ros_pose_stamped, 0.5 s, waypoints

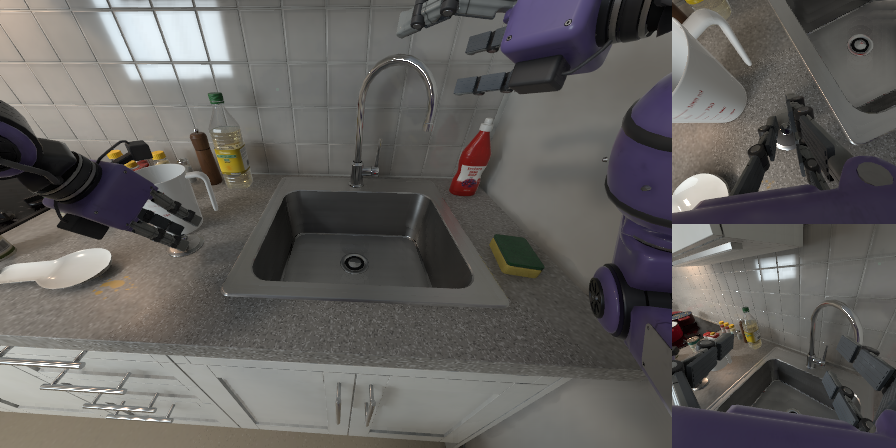R 606 -110 534, 80 57 -19, 51 -81 -30, 128. L 547 332 254, 50 -13 -86, -26 -97 0, 19. Head 3 37. Camera 217 4 529, 80 4 -60, 5 -100 0
right_pose: {position: {x: 0.6059, y: -0.1098, z: 0.5343}, orientation: {x: -0.762, y: -0.120, z: -0.570, w: 0.284}}
right_gripper: {position: 0.1279}
left_pose: {position: {x: 0.5472, y: 0.3322, z: 0.2543}, orientation: {x: 0.956, y: -0.126, z: 0.264, w: 0.033}}
left_gripper: {position: 0.0186}
head: {pan: 0.051, tilt: 0.646}

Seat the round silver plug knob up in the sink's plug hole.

right_pose: {position: {x: 0.6059, y: -0.1097, z: 0.5342}, orientation: {x: -0.762, y: -0.120, z: -0.570, w: 0.284}}
left_pose: {position: {x: 0.6144, y: 0.1961, z: 0.2657}, orientation: {x: 0.948, y: -0.112, z: 0.295, w: 0.033}}
left_gripper: {position: 0.0141}
